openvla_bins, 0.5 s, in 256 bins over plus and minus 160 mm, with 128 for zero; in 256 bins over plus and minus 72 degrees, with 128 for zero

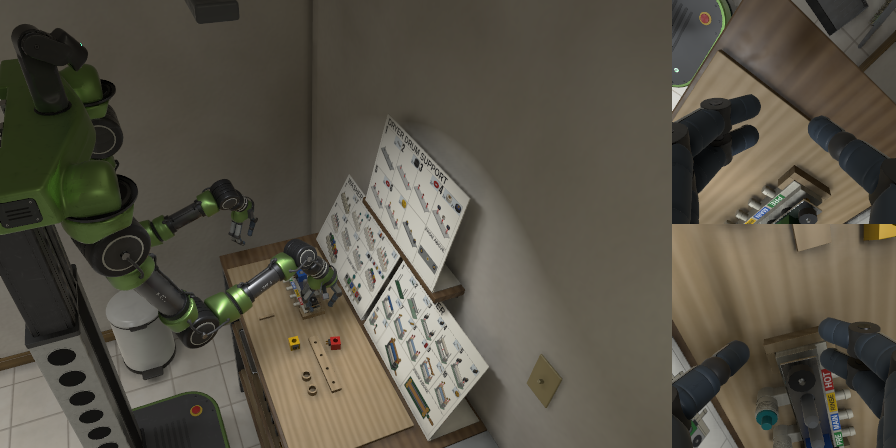R -48 250 1642, -7 77 64, -97 9 -22, 47, tips 0 -33 146, 12 31 147, -12 32 147. L -316 43 1832, -4 77 64, 55 -52 65, 33, tips 0 25 145, 12 -24 147, -12 -24 147. Base. Camera 1353, 4 -76 -65

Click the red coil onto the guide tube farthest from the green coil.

157 183 97 128 136 133 98 128 128 128 128 128 128 128 128 128 128 128 128 128 128 128 66 128 128 128 128 128 128 128 128 128 128 128 128
